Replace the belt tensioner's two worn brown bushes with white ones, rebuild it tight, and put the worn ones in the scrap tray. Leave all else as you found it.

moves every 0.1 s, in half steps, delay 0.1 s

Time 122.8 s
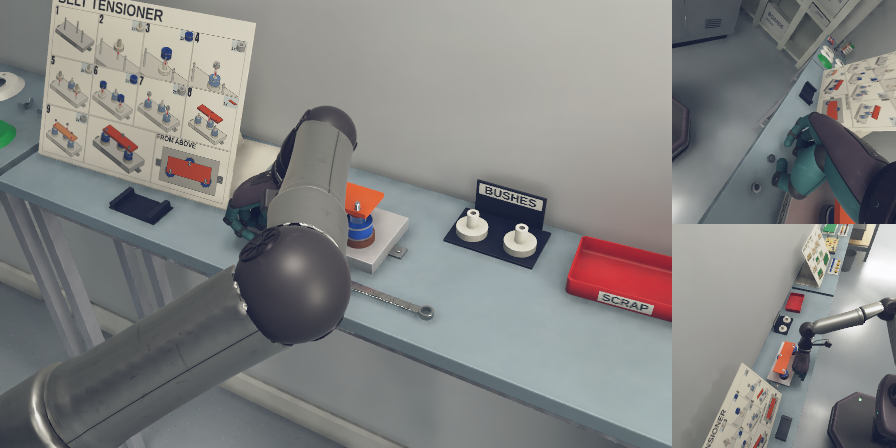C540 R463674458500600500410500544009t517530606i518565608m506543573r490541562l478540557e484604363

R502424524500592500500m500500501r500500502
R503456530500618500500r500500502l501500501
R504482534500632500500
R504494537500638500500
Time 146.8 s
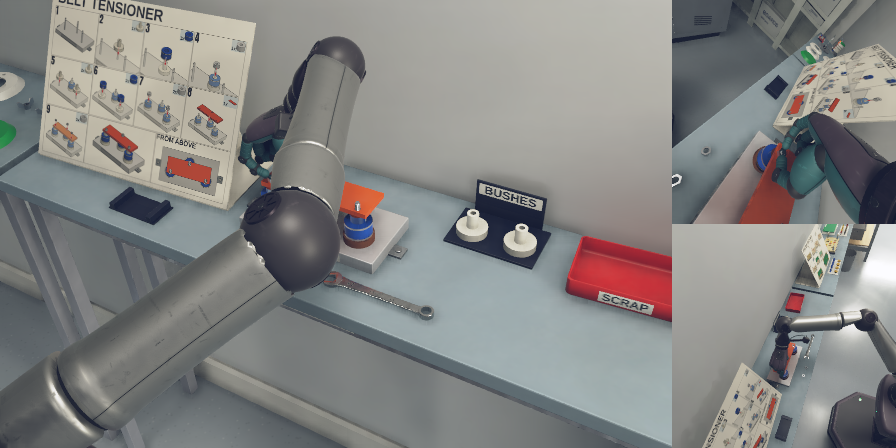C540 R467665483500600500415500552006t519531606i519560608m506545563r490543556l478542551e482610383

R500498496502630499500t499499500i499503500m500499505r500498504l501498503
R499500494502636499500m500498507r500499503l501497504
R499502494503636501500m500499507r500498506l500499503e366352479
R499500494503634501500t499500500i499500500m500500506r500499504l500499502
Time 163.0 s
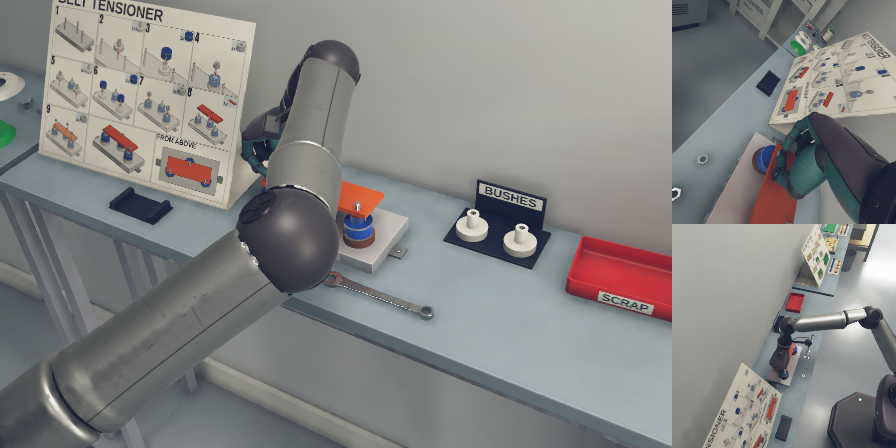C540 R466664483501600501413500549002t520534607i518557608m506545563r490543556l478542551e482611385

hold
hold
hold
Rt499511494
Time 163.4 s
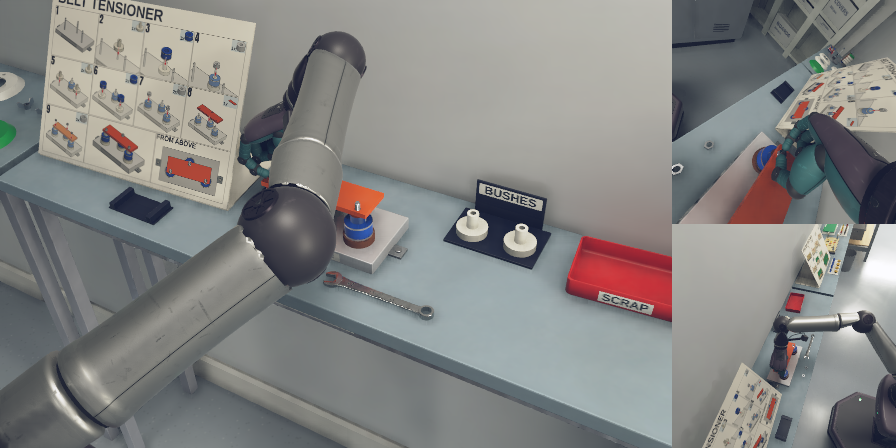C540 R466664483500600501405500532002t520534607i518557608m506545563r490543556l478542551e481615390

hold
R503502496498504501500t500506497i501495497
R503500496498510501500t501500500i500499500
R503498496498526501500t500498500i500502500e508494477
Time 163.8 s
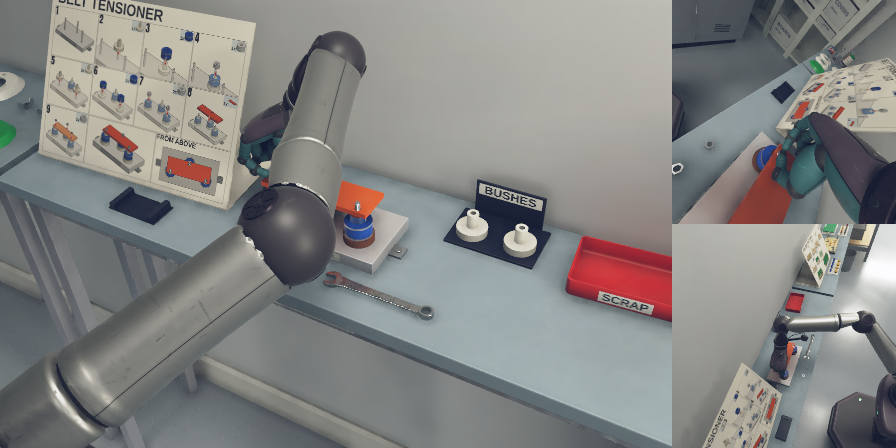C540 R466664483500600501405500532002t520534606i518557608m506545563r490543556l478542551e481614390

R503496496498550501500t500495501i499504500
R503496496498578501500t499495500i499508499m500499503r500499502l500499501
R502496495498604501500t498498500i499507499m500499506r500496504l501498505
R500498496500624500500i500503500m500500506r500499505l500499504
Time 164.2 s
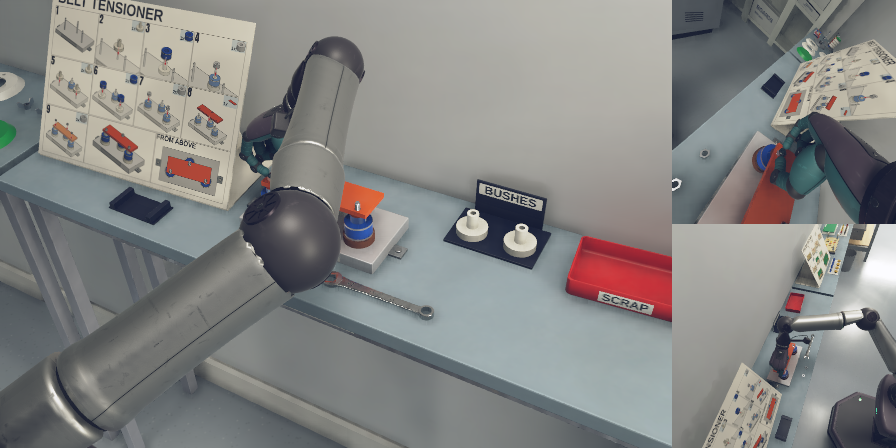C540 R467664484500600500419500558010t520529607i518563608m506545565r490542557l478541551e482608381

R500500496501634502500m500500506r500499503l501498504
R499500494503636501500t499500500i500499500m500499505r500501504l501499504
R499502494503634501500m500499504l501499504
R499500494502632499500m500500502r500501503
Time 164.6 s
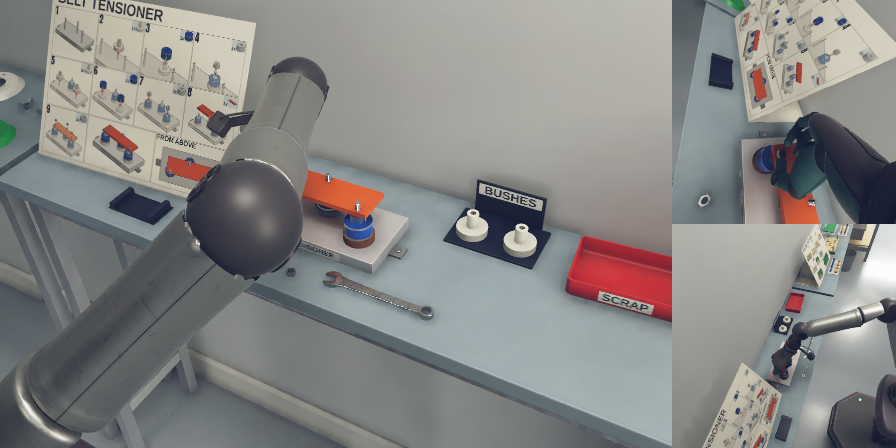C540 R467664483500600498477502597010t518530607i518565608m506544572r490541562l479539557e466586373

R500496496502626499500m500500501r500500502e312396548
R503490496504622498500m500500501
R503486496504620498500r500499501l500500501
R503486496505620497500r500499501
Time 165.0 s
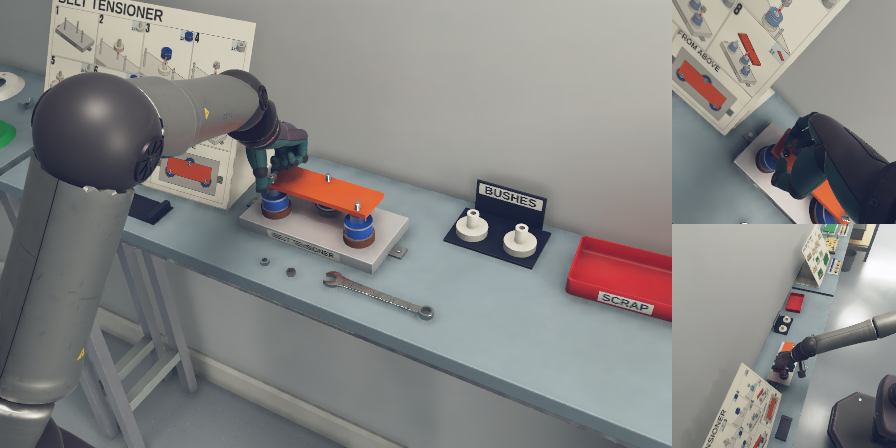C540 R466666482499600498537503593009t518530607i518565608m506543574r490541565l479539559e445573379

R501488497503626496500e409500567
R501490497502632495500
R500494500500636496500
R499494498500638496500
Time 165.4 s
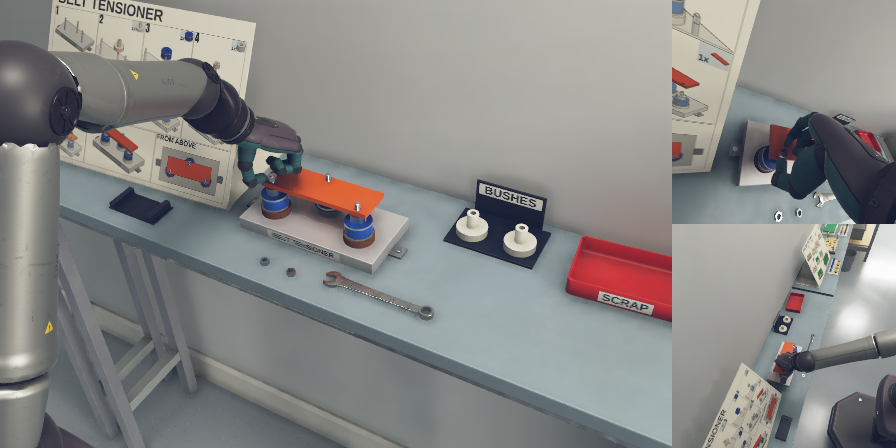C540 R467664482498600500591502541009t518530607i518565608m506543574r490540566l479539560e426573392

R496498497498628496500
R495502498498614496500
R495502498496582497500
R495502498
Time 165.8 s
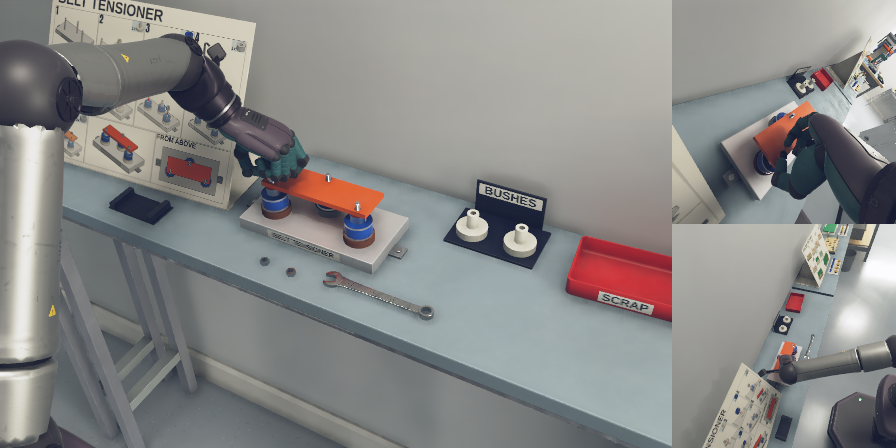C540 R467664482499600501598501481009t518530607i518565608m506543574r490540566l479539560e423579403

hold
hold
R500498496500502500500
hold
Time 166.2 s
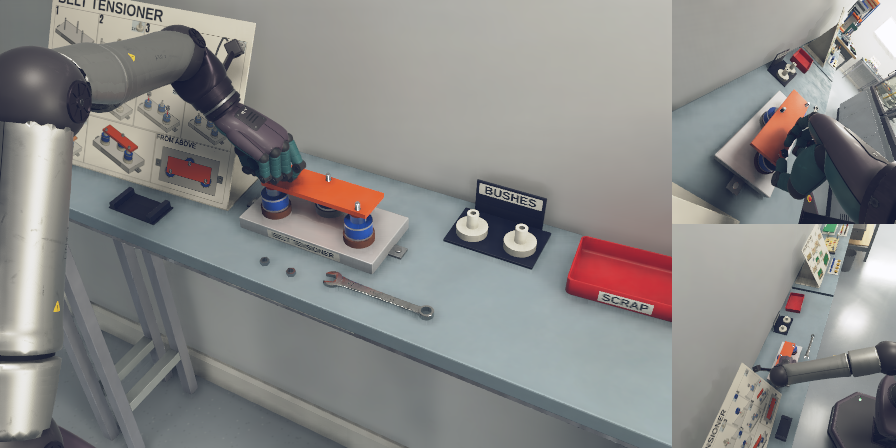C540 R466665482500600500592500462009t518530607i518565608m506543574r490540566l479539560e423583409

hold
R501498497500498500500t500505500i501495500
R501498497500496500500
R501498497500494500500i501495500
R501498497500488500500i500495500
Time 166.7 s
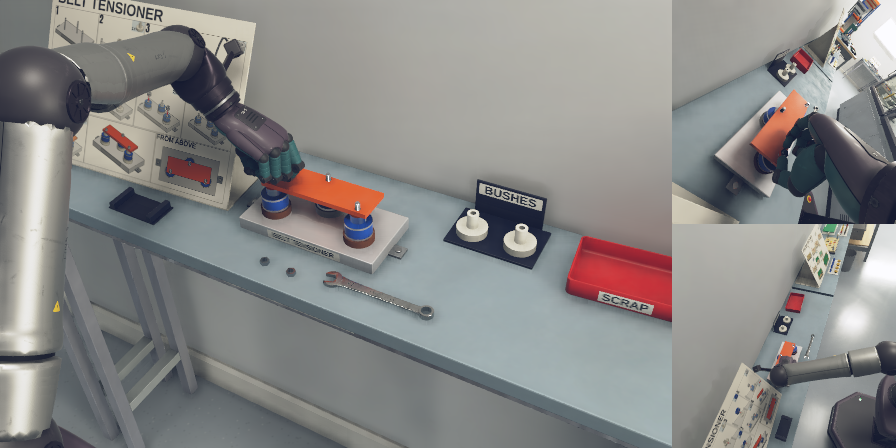C540 R466665482500600500593500463003t518534607i518560608m506543574r490540566l479539560e422583408

R501500497500470500500i500495500
R501500497500446500500t500499499i500498499e509470457
R501500497501416502500t500503497i501495497m500500498r500500498l500501498
R501500497501394502500t501508495i502492495m500500497r500500497l501500497
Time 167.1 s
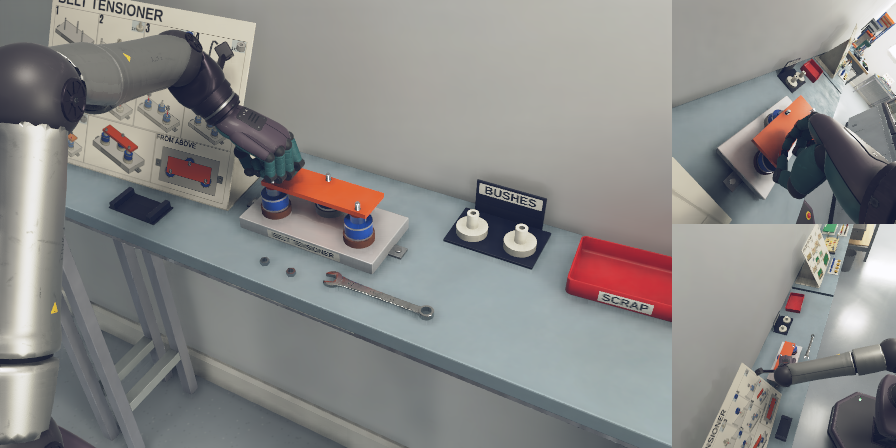C540 R466665482500600499599500487002t518533606i518558608m506543574r490540565l478539559e423579403

R501498497503378501500t501509495i502491495m500500497r500500497l501501497
R501498497502372499500t501511495i502490495m500500497r500500497l501501497
R502498499502374499500m500500497r500500497
R501498497502378499500m500500497r500500497l500500498
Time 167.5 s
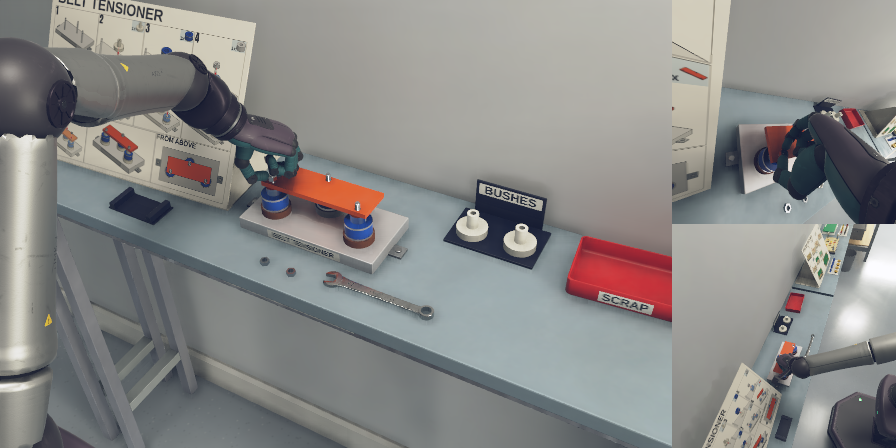C540 R467665482499600499585501552002t517534606i519558608m506543569r490540561l479540556e428572389

R501500497502382499500i501489495m500500497r500500497l500500498e587500433
R502502499502384499500
R502502499502384499500i501489494m500500497r500501497l500501498
R502502499503382501500e680574438
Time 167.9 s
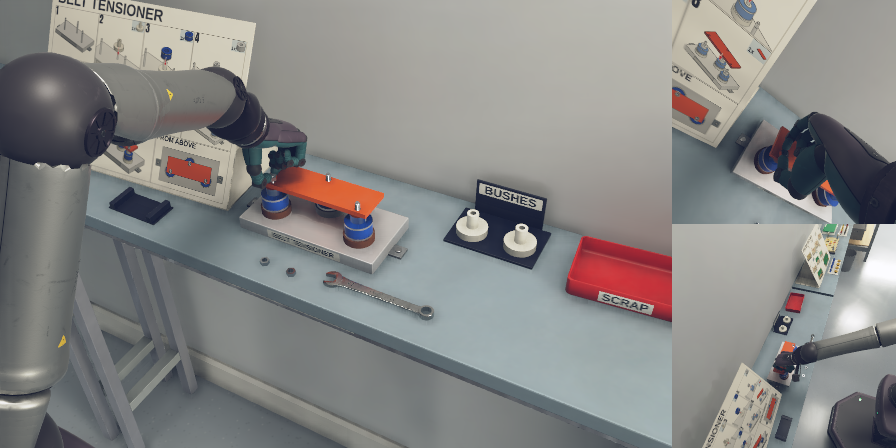C540 R466665483500600498537502593002t517534606i518558608m506543566r490540558l479540553e443573379

R502500499504378503500
R502498499504374503500m500501498r499501499l500501498
R503498501504370503500
R503498501502368504500
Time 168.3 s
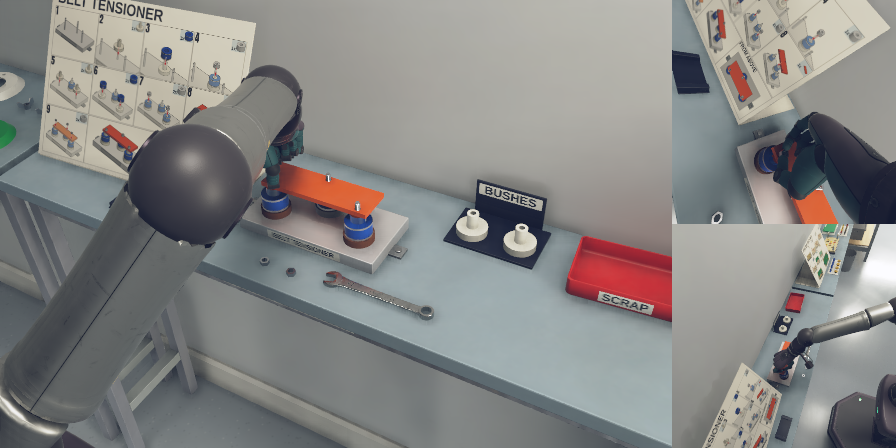C540 R466665483501600499470502595002t517534606i518558608m506544563r490542556l478542551e471590373

R503498501502372504500m500501499r500502499
R502500499500380504500
R502500499500396504500
R501500497500416504500
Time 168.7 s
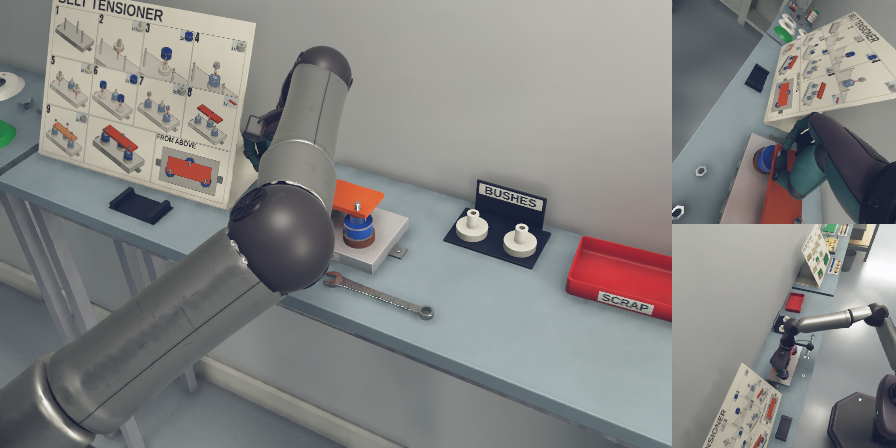C540 R466665483501600500421501561003t519534607i518557608m506545563r490543556l478542551e481606380

R501500497499440503500
hold
hold
hold
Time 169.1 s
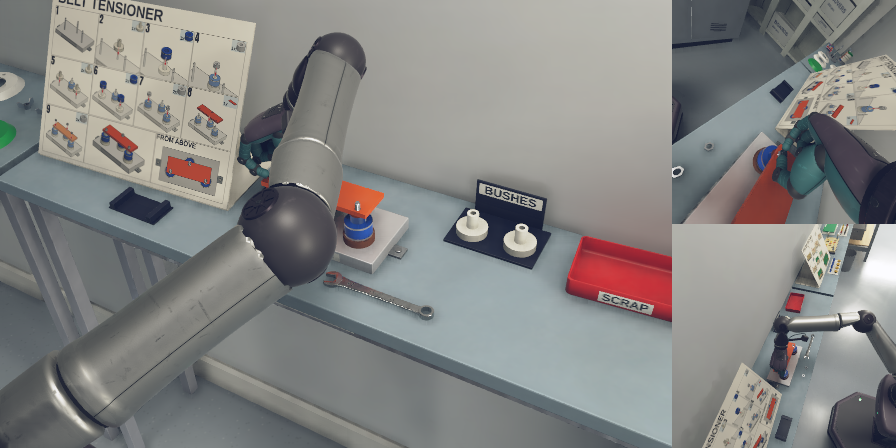C540 R466664483500600500406500533003t519534607i518557608m506545563r490543556l478542550e481614390

hold
hold
R504500498500506500500t499507497i501494497
R504498498500514500500t500501500i500499500e505500488
R504496498500538500500t500498500i500502500
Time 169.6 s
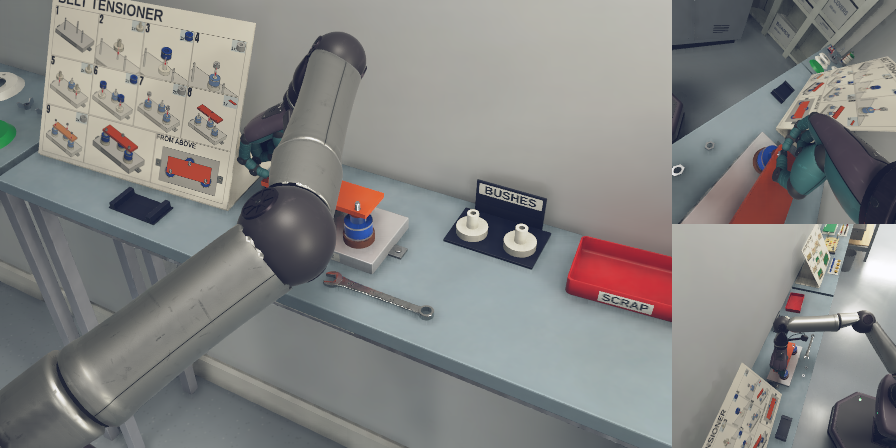C540 R466664483500600501406500534003t519534607i518558608m506545563r490543556l478542550e481614390

R504494498498564501500t500496500i499504500
R503496496498594501500t500494501i499505499
R502496495500614500500t500497500i499505500m500500501
R500498496500628500500m500499505r500499502l500499501e446380420
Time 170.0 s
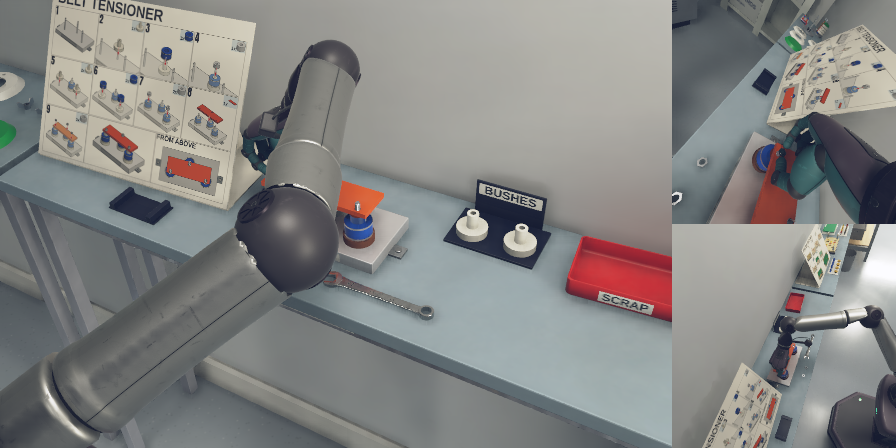C540 R467664483500600499424501565009t519529607i518562608m506545563r490543556l478542550e482609383

R499500494503634501500t499501499i500501500m500499506r500498506l501498505
R499502494503636501500m500500506r500498504l500498504
R499502494503634501500m500500506r500498506l501499506
R500498496502630499500m500499505r500499505
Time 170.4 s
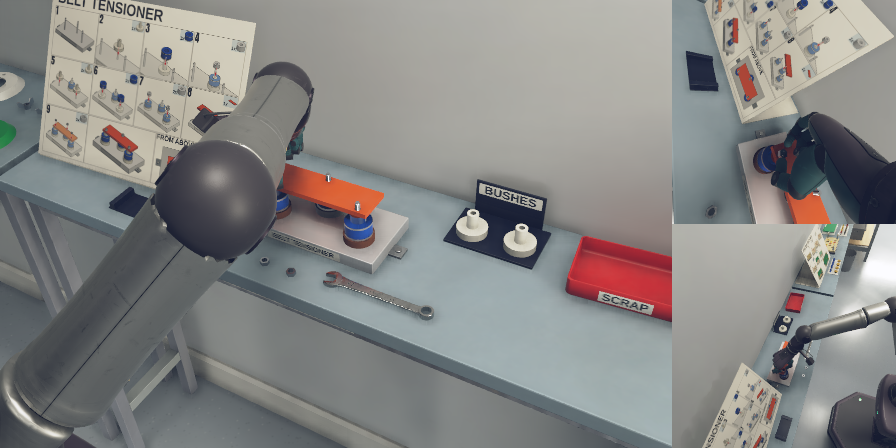C540 R467665483500600498486502599010t518530606i518564608m506544569r490541560l478540555e470589373

R502492495504624498500r500499505l501500504
R503488496504620498500m500500502r500500502l500500502e333444557
R503484496505620497500m500500501r500500501e365470556
R501488497503622496500
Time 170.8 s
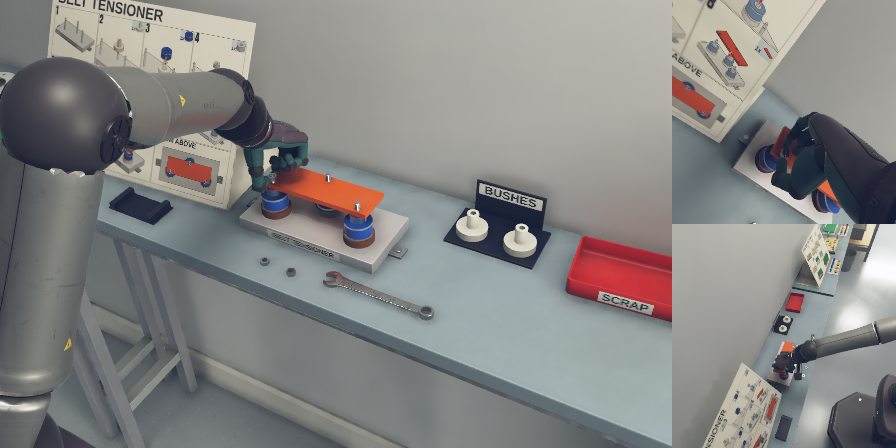C540 R466665482498600498558503582009t518530606i518564608m506544574r490540566l479539559e436571382

R502488499503628496500
R502492499502634495500
R499494498500638496500
R496496497500636496500
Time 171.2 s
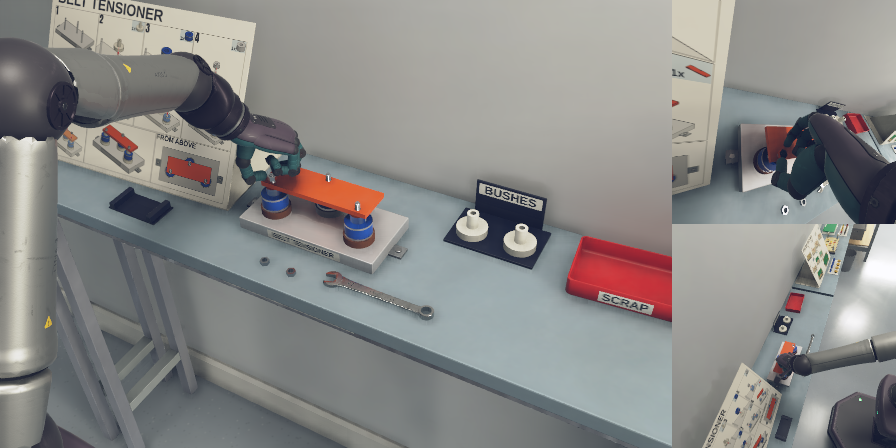C540 R467664482498600500594502533009t518530606i518564608m506543574r490540566l478539559e427572390

R495500498498622496500
R495502498498598496500
R496502497497564499500
hold
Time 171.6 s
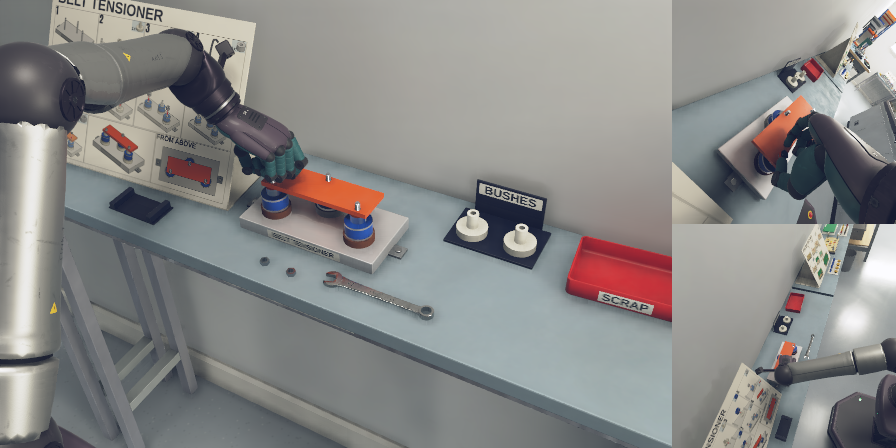C540 R467664482500600501595500470009t518530606i518564608m506543574r490540566l478539559e423580405

R498500496
hold
hold
R501500497500498500500t500502500i500498500
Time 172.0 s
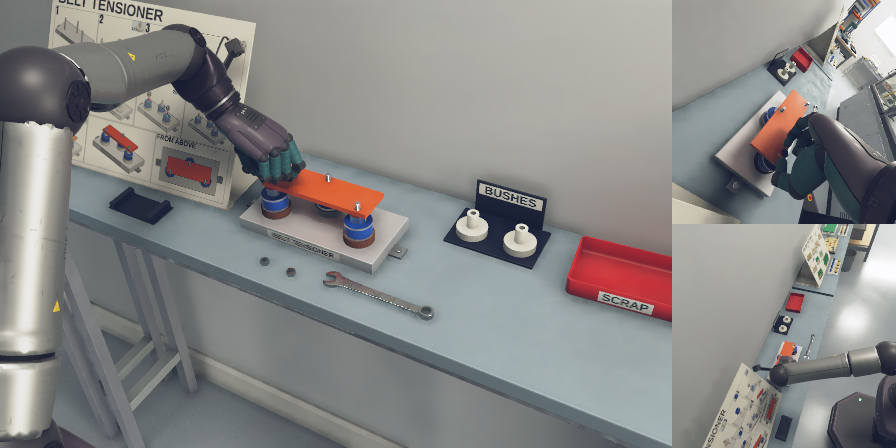C540 R466665482500600500592500461009t518530606i518564608m506543574r490540566l478539559e422583409

R501498497500496500500t500505500i501495500
R501498497500492500500
R501498497500486500500i501495500e508492489
R501498497500468500500i500495500
R503498496500446500500t500498500i500499500
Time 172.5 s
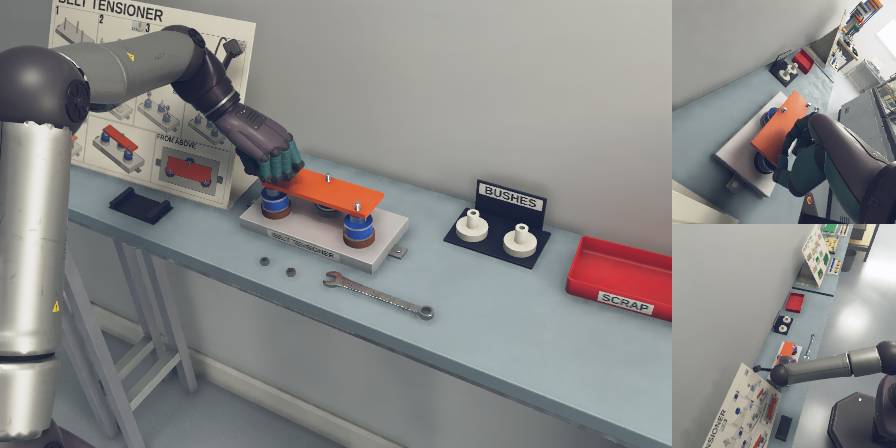C540 R466665482500600500594500465002t518534606i519560608m506543574r490540566l478539559e423582408

R503498496500416500500t500501498i500497497m500500499r500500499l500500499
R503500496500388500500t500506496i501493495m500500497r500500497l501500497
R501500497502370499500t501510495i502491495
R501498497502364499500m500500497r500500497
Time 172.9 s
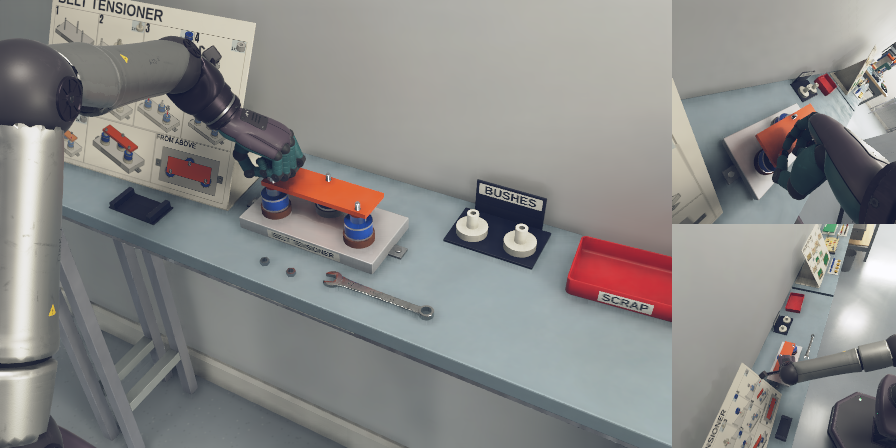C540 R467665483499600499599501512003t518533606i518558607m506543572r490540564l479539557e425574396

R501498497502368499500t501511494i502490495m500500497r500500497l501500498
R501500497502376499500m500500497l500500498e571488426
R503500496502382499500m500500497r500500497l500500498
R503502496502386499500t501511495m500500497l500500498
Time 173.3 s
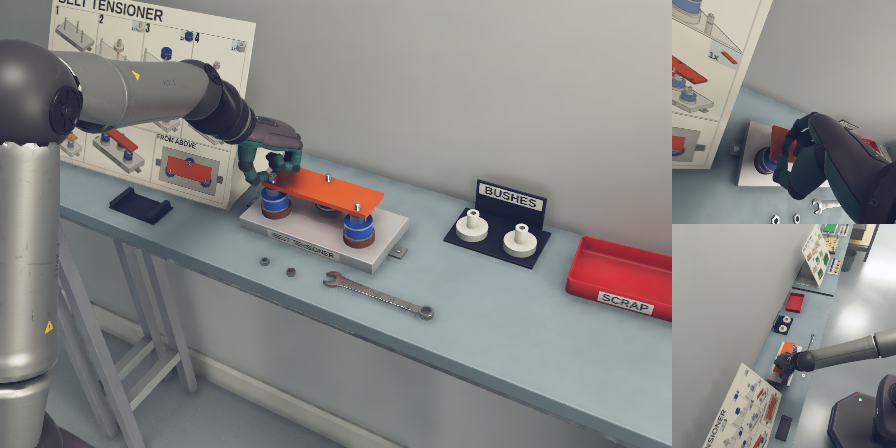C540 R466665483499600499567501575002t518534606i519558607m506544568r490540561l479539555e434571383

R504502498503386501500m500500497r500501497l500501498
R504502498503382501500e683582439
R504500498502374504500m500501497r500501498l500501498
R504498498502368504500
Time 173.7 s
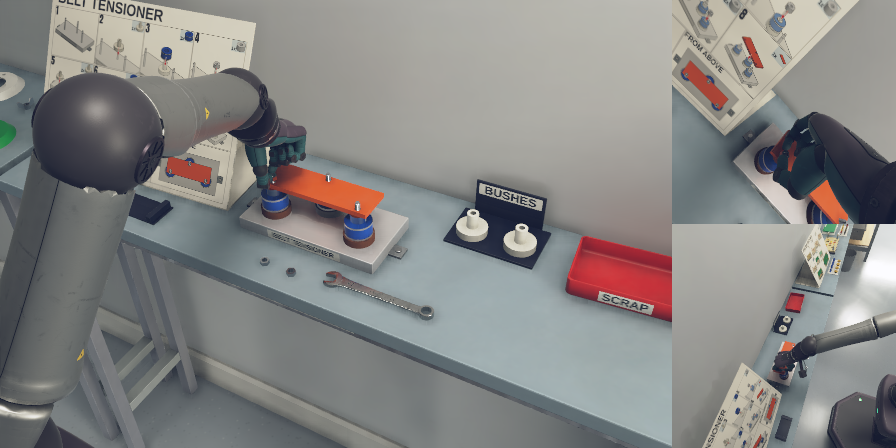C540 R466665483501600498517502598002t518534606i519558607m506544565r490541558l479540553e452576377

R506498499503364505500
R504498500505370504500m500501499r499501499l500501499
R504498500505384504500
R504500500502406504500
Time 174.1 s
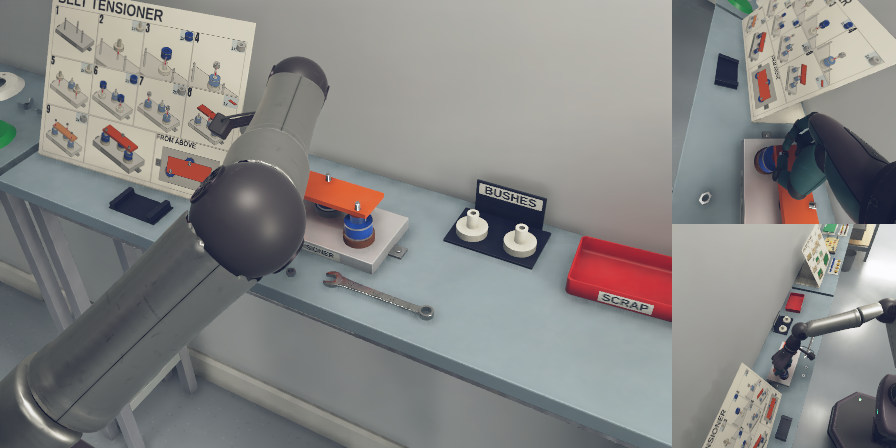C540 R466665483501600499448502585002t519534606i519557607m506545563r490541557l478541551e477598375

R504500498501430502500r500502499
R502498499499456503500
R502494499
R502490499
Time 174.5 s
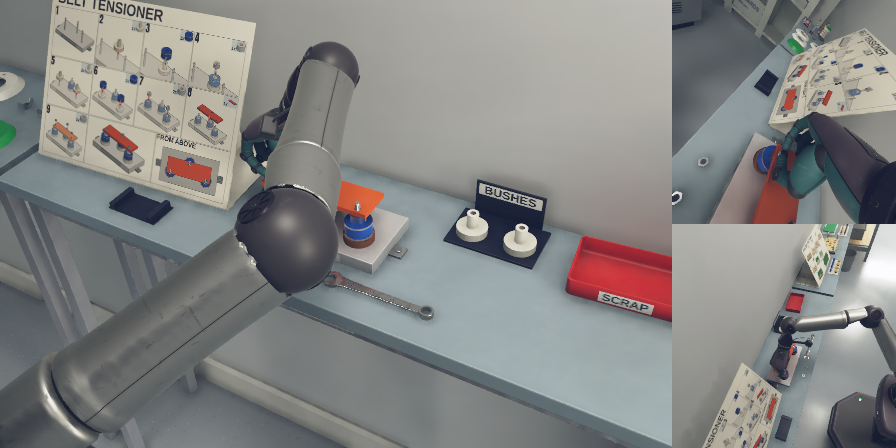C540 R466664483500600500415500553003t519534606i519558607m506545563r490543556l478542551e482610384

R504484498500498500500
R504480498
R502478499
R502482499
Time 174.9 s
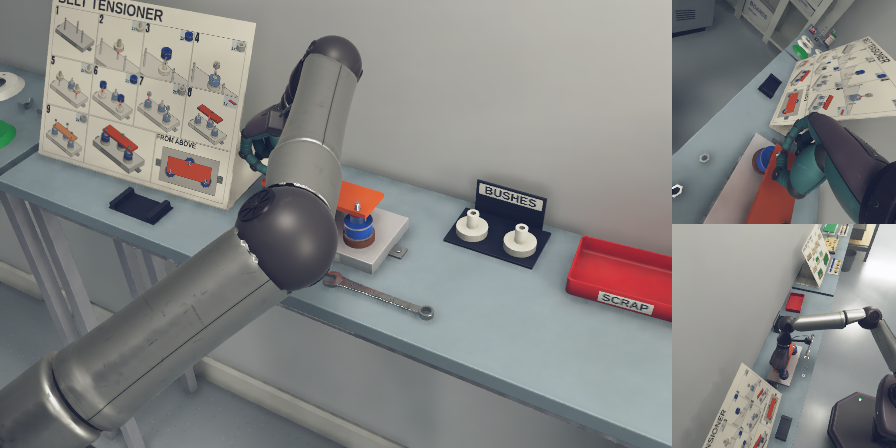C540 R466663483500600500414500551002t519534607i519558608m506545563r490543556l478542551e482610385

hold
hold
hold
hold
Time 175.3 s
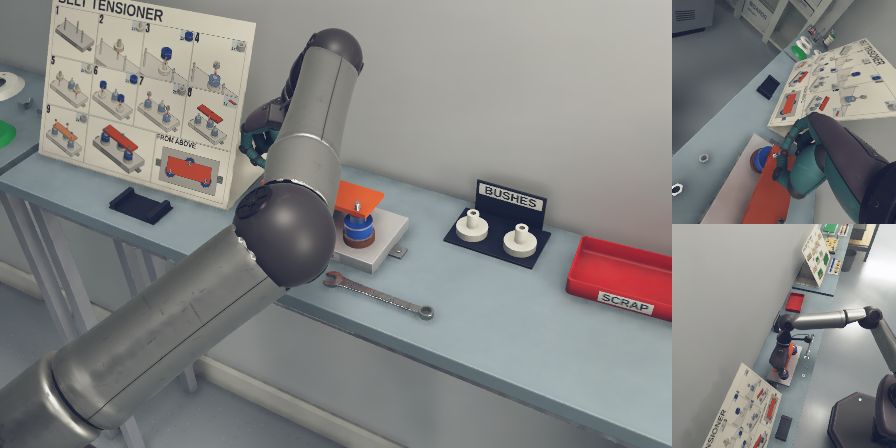C540 R467661483500600500414500551002t519534607i519558608m506545563r490543556l478542551e481609385

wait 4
R486492482t499511493i501490495
R470488464500498500500e505486468
R451490438500494500500
R439504419500488500500
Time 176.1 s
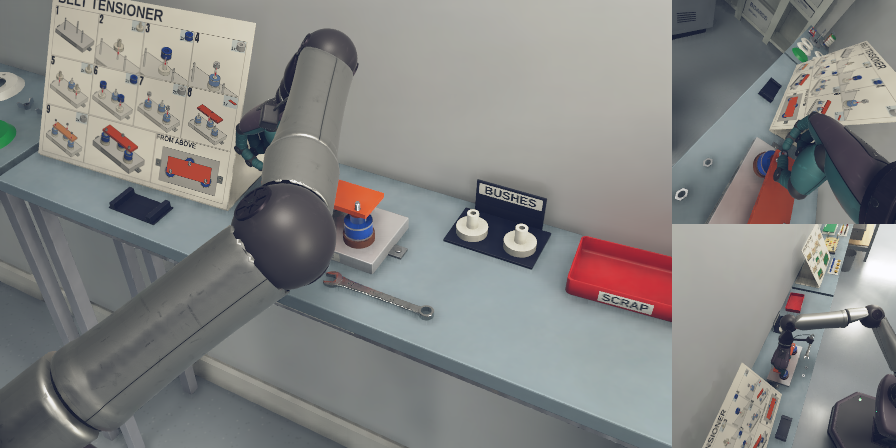C540 R464660480500600500414500551002t517535606i518558608m506545563r490543556l478542551e481608383

R432530411500486500500
R435560417500488500500
R453586441
R472602465501494502500
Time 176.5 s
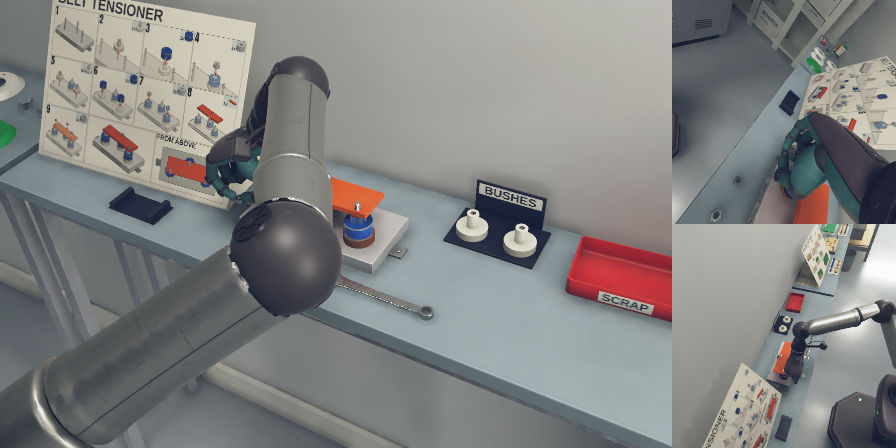C540 R454665467501600500411500545002t517535606i518558608m506545563r490543556l478542551e483604372

R489596483e523542501
R496580493e521540505
R498556496500500500500e514530506
R498540496
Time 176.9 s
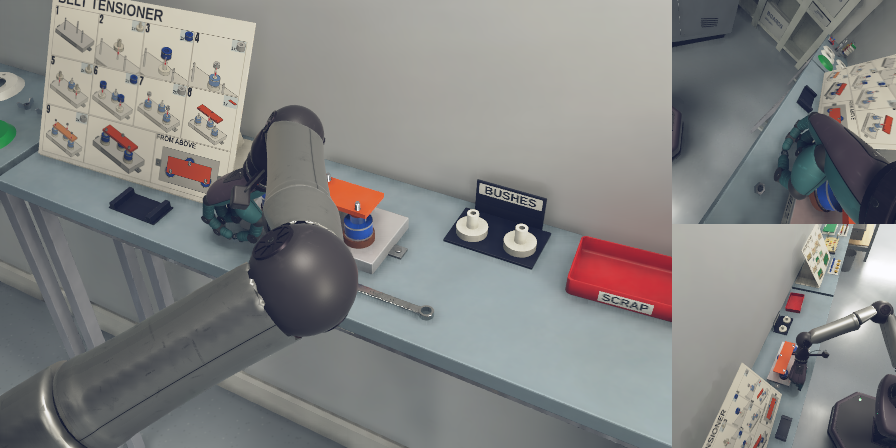C540 R452680465500600500410500543002t517535606i518558608m506545563r490543556l478542551e486610370

R497528499
R499522498
Rt502510495
hold
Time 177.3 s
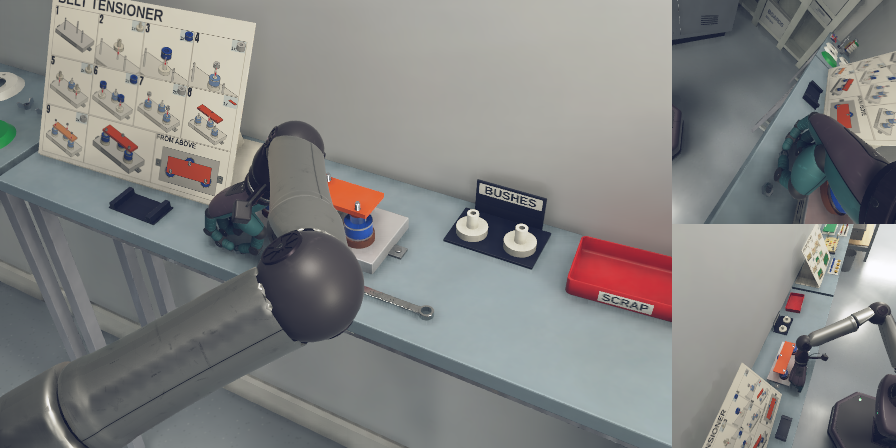C540 R452685465500600500410500543002t517535606i518558608m506545563r490543556l478542551e487613371

R499502498
hold
hold
R499500498t500505497i501494497
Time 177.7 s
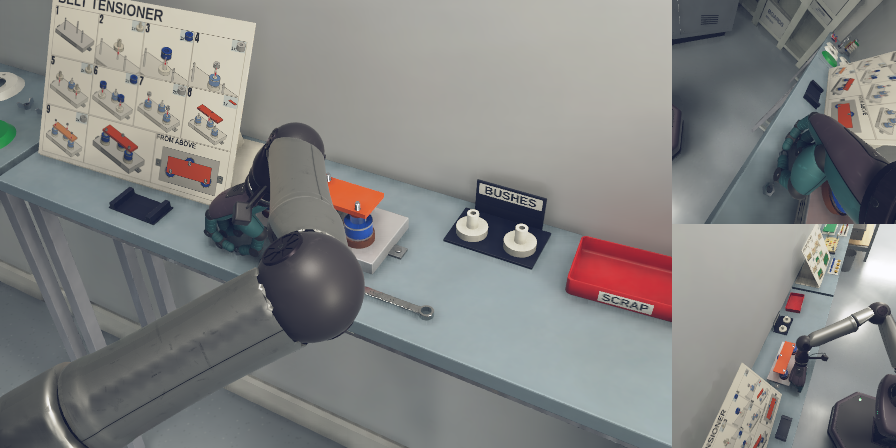C540 R452685465500600500410500543002t517534606i518558608m506545563r490543556l478542551e487613371

R499498498t500501500i500499500
R499496498t500498500i500502500
R499492498t500496500i499505500
R499484498t500495501i499505500
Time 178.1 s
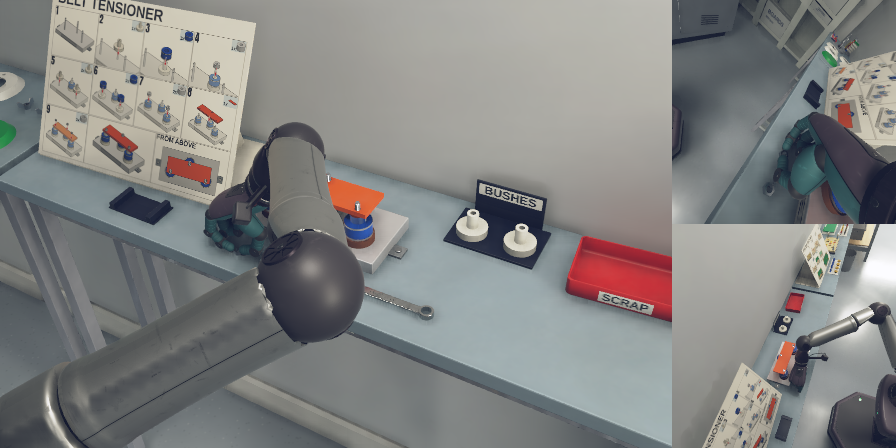C540 R452685465500600500410500543005t517533606i518560608m506545563r490543556l478542551e487612371

R499476498t500497500i499505500m500499504r500498504l500499503
R499464498i500502500m500498507
R499454498m500498507r500498507l501498506
R499434498m500499507r500500504l501499503
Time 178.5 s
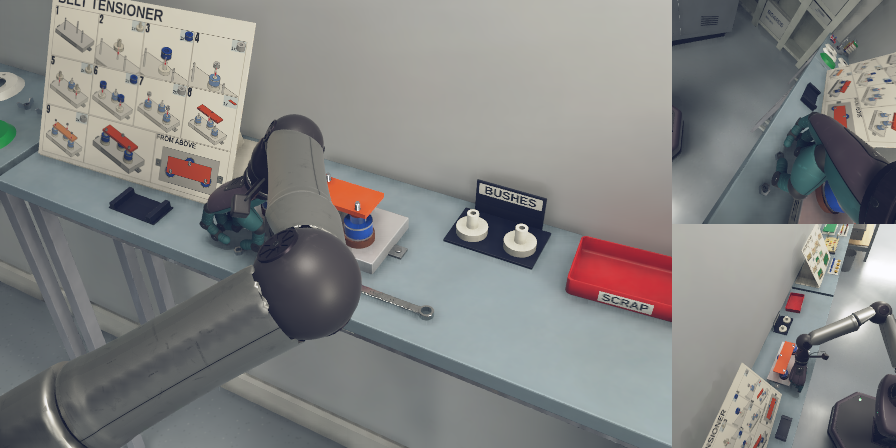C540 R452681464500600500410500543009t517530606i518564608m506544568r490541559l478541553e487611370

R500412500500502500500m500500505r500500504
R507386501500512500500r500500502l500500502
R516374505500526500500r500500502
R536394512500554500500r500500502e463438465
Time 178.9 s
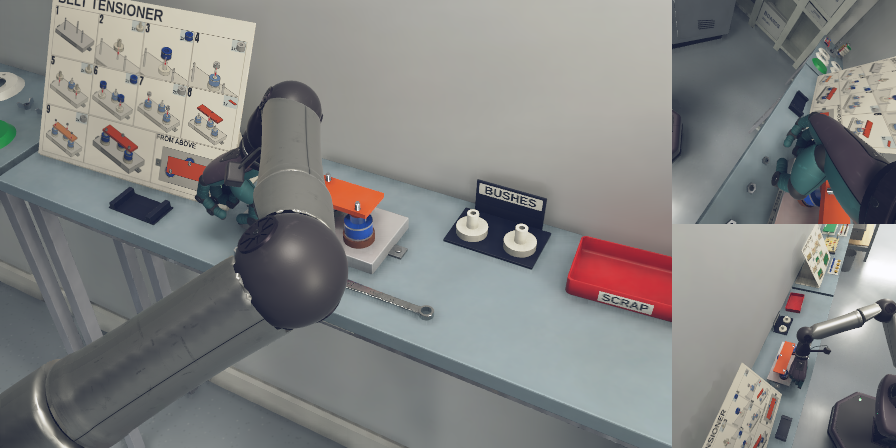C540 R453664465500600500412500548009t517530606i518564608m506543574r490541564l478540558e482602367

R554428521500580500500l500500502
R569462527500598500500r500499501
R574482528500608500500
R576492527500610500500
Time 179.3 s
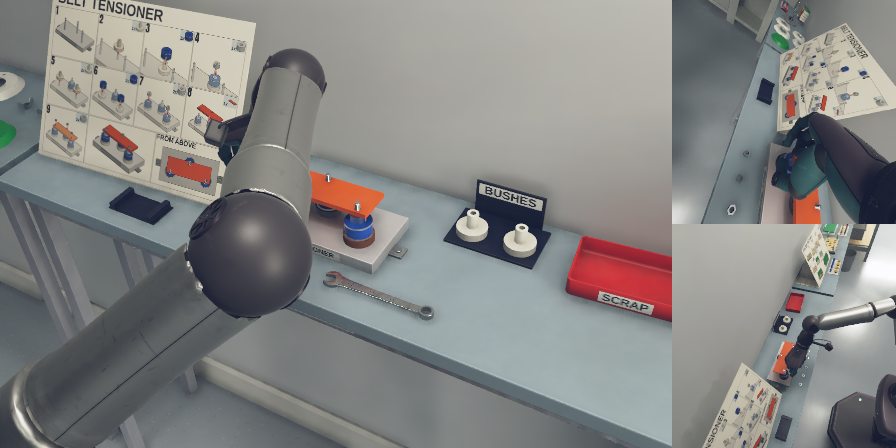C540 R461655468500600499439500579009t517530606i518564608m506543574r490541566l478540559e477594362

R576498527502612499500
R576500527502612499500
R574498528502610499500
R570496524504600498500
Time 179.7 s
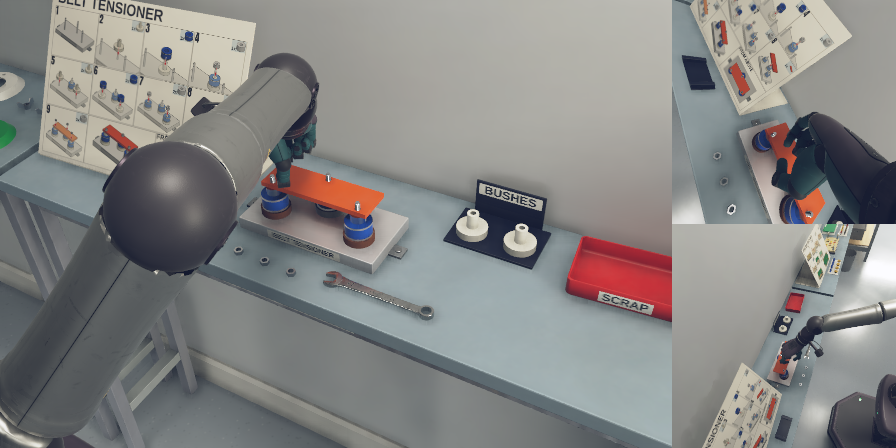C540 R475656474499600498503502600009t517530606i518564608m506543574r490540566l478540559e460578364

R561494522503588496500
R550494517503570496500
R536494512503554496500
R522496507501534497500
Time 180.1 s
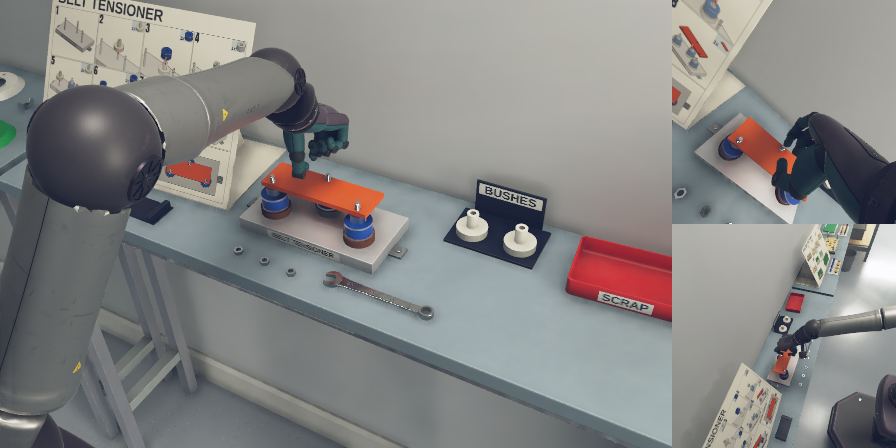C540 R483655477499600500542501591009t517530606i518564608m506543574r490540566l478540559e449573371

hold
R504498500
hold
hold
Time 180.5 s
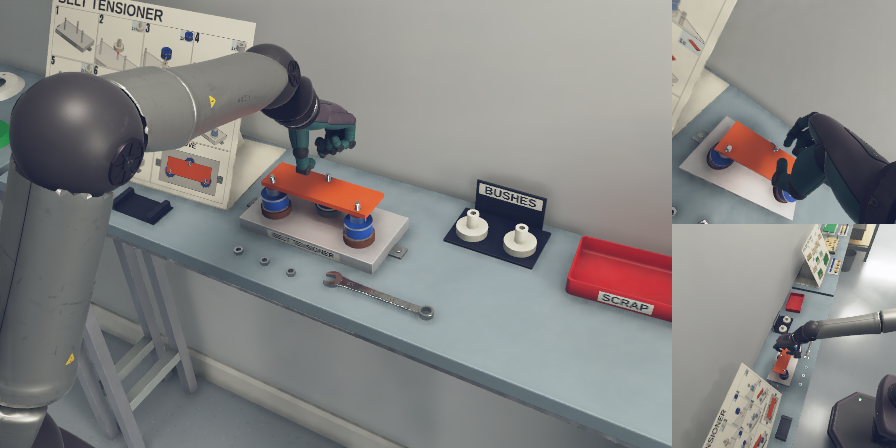C540 R485655478500600500551500586009t517530606i518564608m506543574r490540566l478540559e445572374

hold
Rt500499502i500501502m500500502
Rt501493509i499509510m499501511
Rt501479517i500525517m498515535
Rt500469515i503533513m499537546
Rt498468507i506529504m501557536
